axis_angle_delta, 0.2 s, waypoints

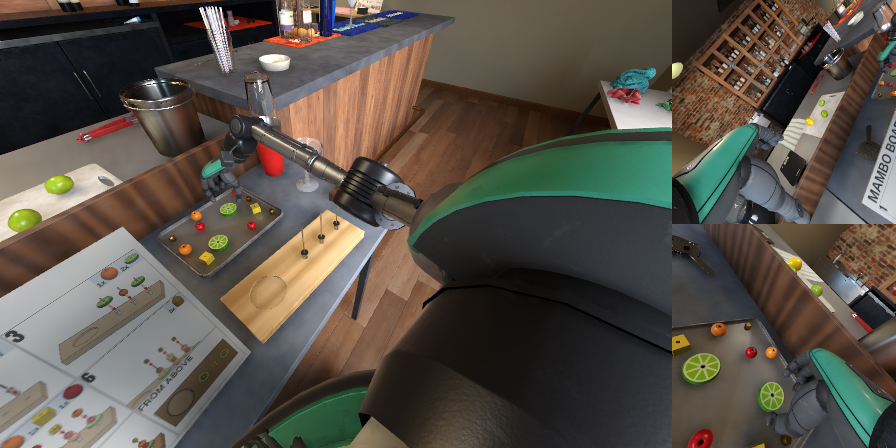R 646 -181 52, -7 5 -100, 71 70 -1, 36, tips 15 11 124, 15 82 126, 6 43 74, -10 41 66, -22 39 59. L 320 422 454, 35 10 -93, -91 28 -31, 96, tips 15 12 123, 21 -106 124, 4 -106 125, -13 -107 122, -28 -104 102. Base. Head -43 46. Camera 79 -55 508, 48 -47 -74, -68 -73 3

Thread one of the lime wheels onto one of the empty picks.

right position: 0.1 0.0 -3.5; rotation: -0.22 -0.52 -0.83 0.1; gripper: 3.6; thumb: 0.0 0.0 0.0; index: 0.0 -0.1 0.0; middle: 0.0 0.0 0.0; little: 0.0 0.0 0.0
left position: 0.0 0.0 0.0; rotation: -0.89 0.15 -0.43 0.6
base: 0.0 0.1 0.0
head: 0.6 -0.1
